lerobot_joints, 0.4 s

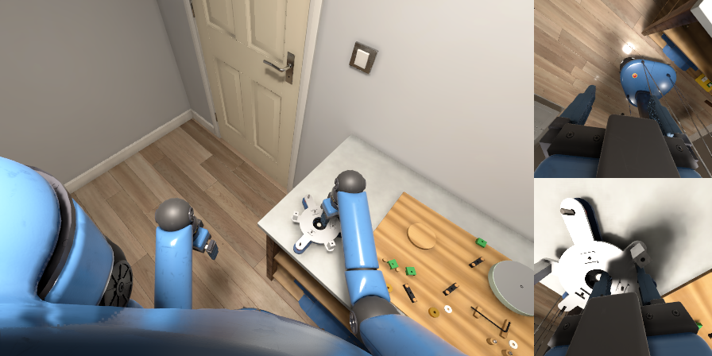R joints -18 16 85 0 -100 -16, 509 -76 44, 0 0 -100, 56 -83 0, 48. L joints 21 -23 137 0 -114 -21, 263 287 110, 0 0 -100, 0 -100 0, 94. Torso joints 783. Base. Camera 97 22 836, 53 17 -83, 31 -95 0
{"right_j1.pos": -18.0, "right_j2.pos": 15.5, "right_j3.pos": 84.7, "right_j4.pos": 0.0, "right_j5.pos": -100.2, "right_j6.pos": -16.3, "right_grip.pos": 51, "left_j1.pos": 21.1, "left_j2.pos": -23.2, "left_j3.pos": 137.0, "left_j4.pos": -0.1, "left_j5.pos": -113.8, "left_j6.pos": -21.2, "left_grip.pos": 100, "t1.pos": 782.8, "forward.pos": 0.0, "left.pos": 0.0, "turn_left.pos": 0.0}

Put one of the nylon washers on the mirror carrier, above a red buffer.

{"right_j1.pos": -18.1, "right_j2.pos": 15.2, "right_j3.pos": 84.8, "right_j4.pos": 0.0, "right_j5.pos": -99.6, "right_j6.pos": -16.3, "right_grip.pos": 67, "left_j1.pos": 21.1, "left_j2.pos": -23.2, "left_j3.pos": 137.1, "left_j4.pos": -0.1, "left_j5.pos": -113.8, "left_j6.pos": -21.2, "left_grip.pos": 100, "t1.pos": 782.7, "forward.pos": 0.1, "left.pos": 0.2, "turn_left.pos": 0.0}
